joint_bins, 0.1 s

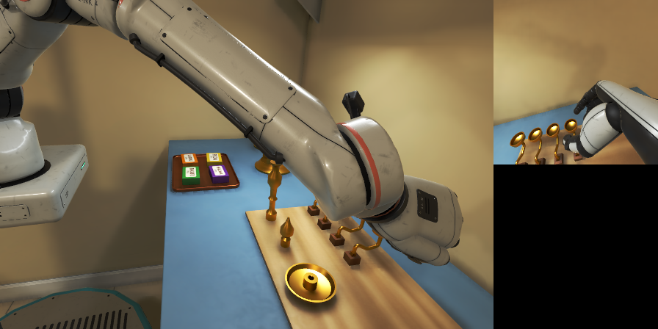R joints 43 55 64 52 59 -56, 770 -355 125, 32 66 -68, 88 -47 -4, 35, tips 21 27 177, 22 106 178, 9 62 105, -14 57 94, -30 56 85. Torso joints 505. Base. Camera 393 -678 392, 29 87 -39, 95 -30 5

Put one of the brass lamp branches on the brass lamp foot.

126 133 124 128 128 128 65 128 128 128 128 128 128 128 128 128 128 128 128 128 128 128 128 128 128 128
